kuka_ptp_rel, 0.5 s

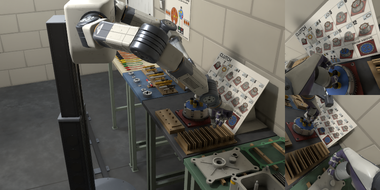R joints 103 51 -145 90 -38 13 129, 567 -297 1021, 0 0 -100, 71 70 0, 10, tips 15 34 124, 23 59 125, 6 59 126, -10 40 66, -21 39 59. L joints 67 7 -99 79 37 -94 122, 554 6 978, 0 0 -100, -75 -67 0, 12, tips 15 -28 124, 15 -66 125, 7 -44 74, -10 -40 66, -21 -39 59. Torso joints 899. Base. Camera 291 -1412 1746, -2 89 -46, 100 1 -2

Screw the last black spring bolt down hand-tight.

R: PTP_REL {A1 0.09, A2 -0.10, A3 -0.14, A4 0.09, A5 -0.02, A6 -0.13, A7 0.11}
L: PTP_REL {A1 -3.86, A2 -11.94, A3 11.61, A4 -25.24, A5 6.41, A6 -13.12, A7 23.56}
L: GRIP(1.2)
L: SET_thumb({thumb_x -0.2, thumb_y -6.8, thumb_z 0.0})
L: SET_index({index_x 0.8, index_y 7.7, index_z 0.1})
